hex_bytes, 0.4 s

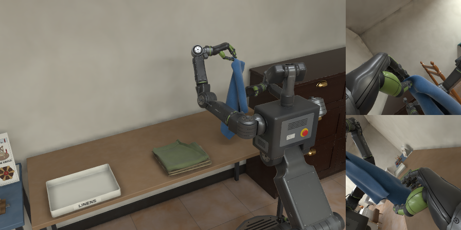R 450 884 1968, -30 7 -95, -95 0 30, 57, tips 15 11 124, 21 83 125, 4 83 126, -12 83 122, -27 84 109. L 324 583 1852, 76 64 6, -64 76 -5, 2, tips 22 -30 123, 21 -49 125, 4 -45 125, -13 -47 122, -28 -49 109. Base. Camera 1166, -3 45 89, 100 6 0

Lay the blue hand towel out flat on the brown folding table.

8CB86E9A086884780C8BE8028497FA7FF7C27FA8007D38018007CE8007F57E3801800800800800800800FFF800800800800800800800800800800800800800800800800800800
